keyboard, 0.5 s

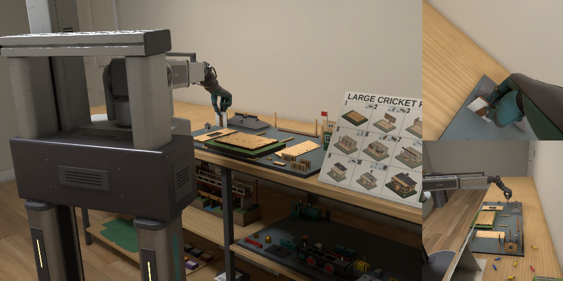R 20 467 2126, 0 100 0, 75 0 66, 4, tips 15 38 122, 23 59 122, 6 55 123, -8 31 78, -18 33 70. Base. Camera 550, -1 27 96, 100 5 0

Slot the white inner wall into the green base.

> thumb 0 -3 0 index 0 -3 0 middle 0 2 -1
